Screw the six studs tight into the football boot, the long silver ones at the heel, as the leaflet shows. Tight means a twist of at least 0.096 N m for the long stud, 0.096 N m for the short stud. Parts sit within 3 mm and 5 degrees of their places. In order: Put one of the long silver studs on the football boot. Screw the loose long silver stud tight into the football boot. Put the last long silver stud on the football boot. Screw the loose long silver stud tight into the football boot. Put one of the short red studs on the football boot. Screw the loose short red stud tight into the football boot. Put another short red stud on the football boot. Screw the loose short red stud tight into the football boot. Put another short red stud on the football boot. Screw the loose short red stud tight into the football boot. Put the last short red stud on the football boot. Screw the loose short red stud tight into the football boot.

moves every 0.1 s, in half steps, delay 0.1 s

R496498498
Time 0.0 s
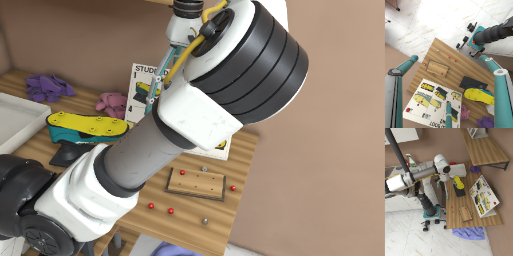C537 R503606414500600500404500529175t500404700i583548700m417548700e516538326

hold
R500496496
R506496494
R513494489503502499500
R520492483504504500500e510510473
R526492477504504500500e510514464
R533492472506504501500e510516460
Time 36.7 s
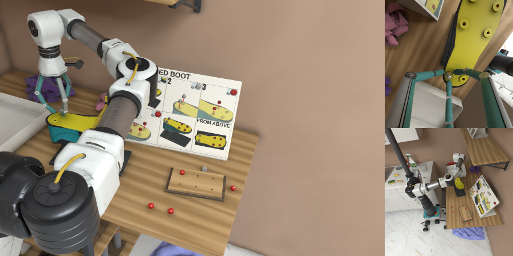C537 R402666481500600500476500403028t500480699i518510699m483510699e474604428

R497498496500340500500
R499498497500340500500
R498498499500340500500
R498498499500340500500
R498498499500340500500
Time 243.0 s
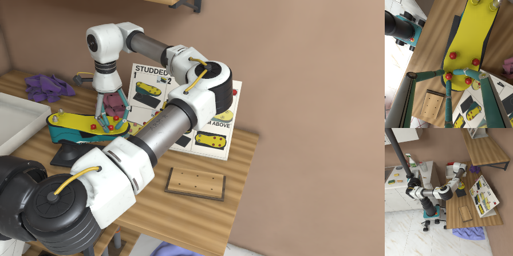C537 R448666463500600500524500597025t500482700i517509700m484509700e516592407

R498498499500384500500t500505500i495498500m505498500e504516502
R496498498501432498500t500503499i497499499m504498498e503506499
R496498498t500509496i490494496m512494495e500500500
Rt500515494i484490493m519491492e500500500
R496498498500496500500t500516494i482488492m521490491
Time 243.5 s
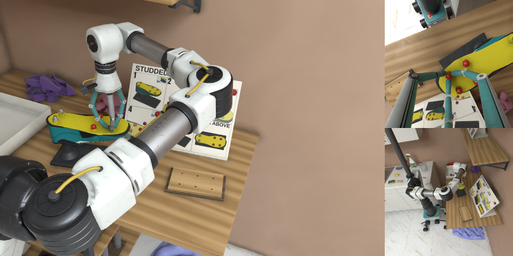C537 R448666463500600500463500593015t500487699i512507699m487506699e517595407

Rm521490491
Rt500510496i489491495m515494494
Rm515494495
R496496500500508500500t500510497
R496496498500550500500
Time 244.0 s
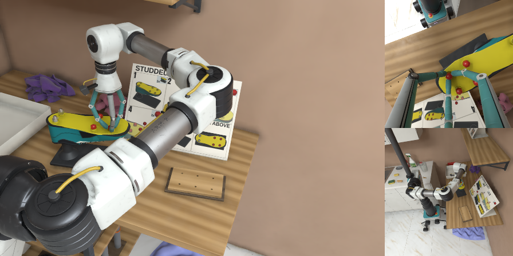C537 R448666463500600500462500593015t500487699i512507699m487506699e517595407

R496496498500598500500
R496496498500638500500
R496496500500656500500i487494495m513491495
R496496500500662500500t500512496i484493494m514489494e498472492
R496496500500666500500t500514495i482492493m516488493
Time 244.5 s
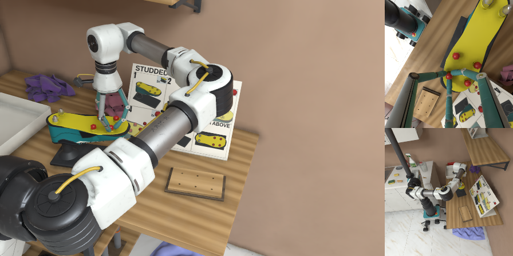C537 R448666463500600500543501591015t500487699i513506699m488508699e517593407

R496496500501666498500t500516494i480491491m519487491
R496496498500666500500i480491492
R496496498500666500500t500515495e497476494
R496496498500666500500m519486491e498474492
R496496498500668500500e495472493
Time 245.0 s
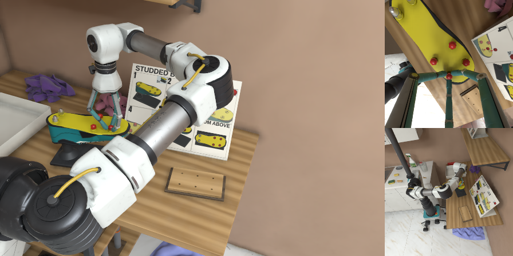C537 R448666463500600500599500513014t500488698i512506699m488508699e516589406

R496496498501668498500e495474493
R496496498500666500500e495474493
R496496498500666500500e493472492
R496496498500666500500
R496496498500666500500
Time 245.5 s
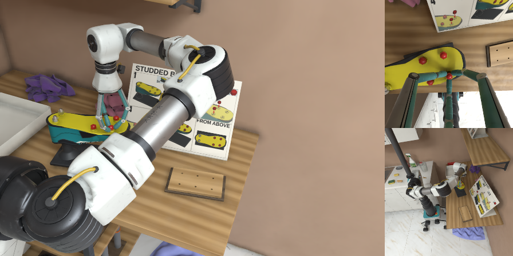C537 R448666463500600500554500416014t500488699i513506699m489508699e514583405

R496498498500666500500i479492492m518485492
R496498498500666500500e488468493
R496498498500666500500e484464492
R496498498500666500500e481462492
R496498498500666500500e481464492
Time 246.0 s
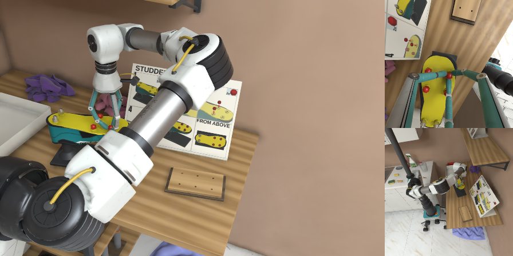C537 R448666463500600500448500415014t500487699i512507699m488506699e512576403

R496498498500666500500e480462491
R495498497500666500500
R495498497500650500500t500512496i484493494m514491494
R495498497500568500500t500504498i495498498m505497498
R495498497500472500500t500500499i501500500m500501500
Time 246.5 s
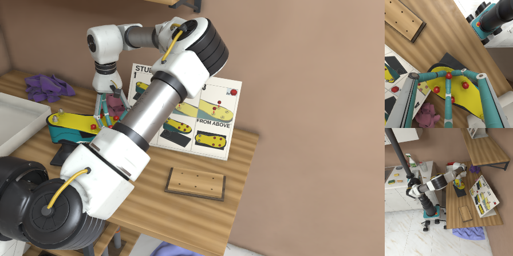C537 R448666463500600500400500505014t500486699i512507699m488505699e507568401

R496498498500392500500t500499500i502501500m499501500
R496498498500352500500i502502500m499502500e525542509
R498498499500338500500t500499500i502502500m499502500e525542509
R498498499500336500500t500497500i504502500m496503500
R498498499500336500500t500496500i503502500
